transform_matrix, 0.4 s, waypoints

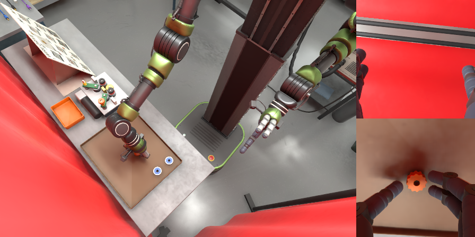R 579 -116 886, 1 -6 -100, 20 -98 7, 34, tips 0 -26 146, 12 25 146, -12 25 147. L 360 216 1215, 100 0 7, 7 0 -100, 126, tips 0 75 145, 12 -74 147, -12 -74 147. Base. Camera 720 166 1857, -36 -24 -90, -66 74 7
right matrix: 0.981 0.196 0.012 0.579 0.196 -0.978 -0.065 -0.116 -0.001 0.066 -0.998 0.886; gripper: 0.034; thumb: 0.000 -0.026 0.146; index: 0.012 0.025 0.146; middle: -0.012 0.025 0.147
left matrix: 0.002 0.071 0.997 0.360 -1.000 -0.001 0.002 0.216 0.001 -0.997 0.071 1.215; gripper: 0.126; thumb: 0.000 0.075 0.145; index: 0.012 -0.074 0.147; middle: -0.012 -0.074 0.147
base: 0.000 0.000 0.000

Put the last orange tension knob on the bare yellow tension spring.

right matrix: 0.983 0.181 0.016 0.579 0.182 -0.981 -0.069 -0.116 0.003 0.071 -0.997 0.876; gripper: 0.033; middle: -0.012 0.024 0.147
left matrix: 0.000 0.064 0.998 0.360 -1.000 0.000 0.000 0.215 0.000 -0.998 0.064 1.215
